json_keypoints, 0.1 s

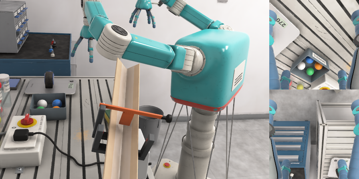R 419 2 287, 0 0 -100, 0 100 0, 126, tips 0 -73 123, 72 0 123, 0 72 123, -72 0 123. L 419 401 201, 0 0 -100, -71 -71 0, 126, tips 0 73 123, 73 0 123, 0 -73 123, -73 0 123. Camera -335 1240 558, 48 -78 -41, -83 -55 8
{"right": {"points": [419.0, 2.1, 407.2, 419.0, -71.0, 287.2, 418.7, 75.1, 287.2], "thumb": [0.0, -72.5, 123.2], "index": [72.4, 0.0, 123.3], "middle": [0.0, 72.4, 123.3], "ring": [-72.4, 0.0, 123.3]}, "left": {"points": [419.6, 400.8, 320.6, 367.5, 349.2, 200.8, 470.7, 452.5, 200.4], "thumb": [0.0, 72.7, 123.1], "index": [72.6, 0.0, 122.9], "middle": [0.0, -72.9, 123.3], "ring": [-72.9, 0.0, 123.2]}}

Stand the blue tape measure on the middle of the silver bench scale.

{"done": true}
